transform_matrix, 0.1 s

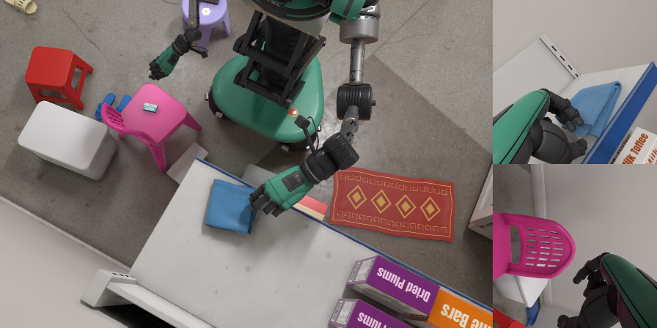R 309 -399 578, 20 -76 -61, 96 26 -1, 34, tips 15 13 125, 15 80 126, 7 43 74, -10 40 66, -21 39 60. L 697 244 1154, 37 -22 -90, -77 46 -43, 18, tips 15 -30 124, 23 -64 125, 6 -63 126, -10 -40 66, -21 -39 59. Camera 909 293 2189, -25 -11 -96, -47 88 2
right matrix: -0.166 0.965 0.205 0.309 0.590 0.264 -0.763 -0.399 -0.790 -0.006 -0.613 0.578; gripper: 0.034; thumb: 0.015 0.013 0.125; index: 0.015 0.080 0.126; middle: 0.007 0.043 0.074; ring: -0.010 0.040 0.066; little: -0.021 0.039 0.060
left matrix: -0.512 -0.774 0.373 0.697 -0.859 0.463 -0.220 0.244 -0.003 -0.432 -0.902 1.154; gripper: 0.018; thumb: 0.015 -0.030 0.124; index: 0.023 -0.064 0.125; middle: 0.006 -0.063 0.126; ring: -0.010 -0.040 0.066; little: -0.021 -0.039 0.059

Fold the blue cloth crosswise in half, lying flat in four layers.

right index: 0.015 0.081 0.126
left matrix: -0.512 -0.773 0.373 0.698 -0.859 0.463 -0.219 0.242 -0.003 -0.433 -0.901 1.155; gripper: 0.010; thumb: 0.015 -0.034 0.124; index: 0.023 -0.059 0.125; middle: 0.006 -0.057 0.125
